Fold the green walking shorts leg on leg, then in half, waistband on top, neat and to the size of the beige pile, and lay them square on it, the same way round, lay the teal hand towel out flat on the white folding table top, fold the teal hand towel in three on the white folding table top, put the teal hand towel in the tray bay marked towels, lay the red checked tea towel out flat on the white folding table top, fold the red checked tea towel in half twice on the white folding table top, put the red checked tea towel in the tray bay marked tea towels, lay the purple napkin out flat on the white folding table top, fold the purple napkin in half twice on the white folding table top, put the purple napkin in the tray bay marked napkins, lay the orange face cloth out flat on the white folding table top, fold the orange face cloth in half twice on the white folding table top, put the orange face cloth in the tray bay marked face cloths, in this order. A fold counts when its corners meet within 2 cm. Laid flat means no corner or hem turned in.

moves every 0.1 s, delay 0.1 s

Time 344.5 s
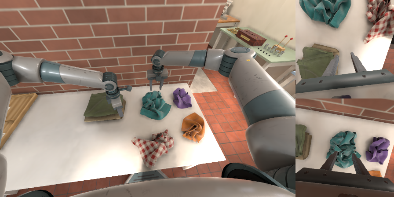C551 R512647390499600509599500512061e585561343 L453652342500600500537500407050e380550317 E493551

R496499499 B500497500
R497498498 B500498500
R497499498 B500498500
hold
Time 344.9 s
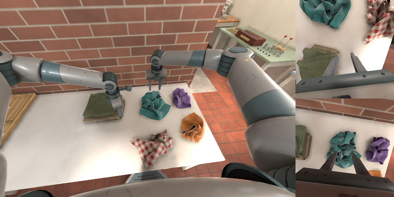C551 R510647390499600509599500511061e584561343 L453652342500600500537500407050e380550316 E493551

R499499499
hold
hold
hold
R509503497499496500496 L508501506500499500503
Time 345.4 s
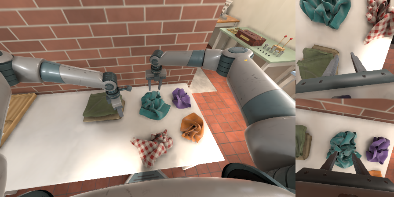C551 R510647390499600509599500511061e584561343 L453652342500600500537500407050e380550316 E493551

R519509495499491500490 L516504515500499500497
R533516492498485499500 L527508527500498500500
R543521489497481499494 L534510535500497500500
R547525487496478499500 L538510539500497500500
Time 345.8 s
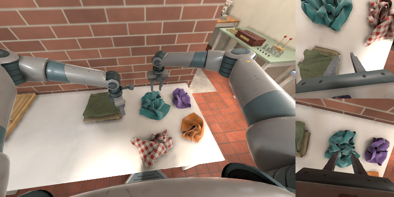C551 R515650389499600508598500518051e588563343 L457654346500600500538500408047e384551319 E493551

R548527485496477499494 L540510539501496500500
R548527485496476499500e530510486 L541510539501496500500e549514521
R548525484496477498500 L540510538501496500497e550514518
R542521487497480498500 L535509533501497500507e546513515
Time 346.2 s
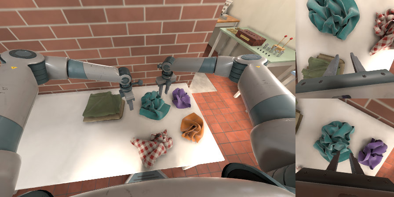C551 R531659385499600503589500545039e601567337 L470658360500600499543499409046e402557327 E493551

R533515490498484499500 L528507526
R521509493498490499500 L518504516
R511504495499495499503 L509501508501499499500
hold
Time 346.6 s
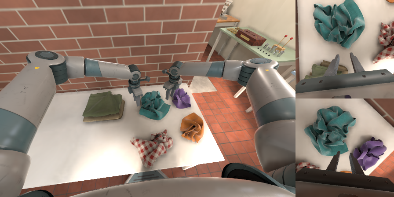C551 R541664382499600500581500559039e606568334 L478660368499600499544500410044e410559330 E493551

R500499498500499500494
hold
hold
R500499499
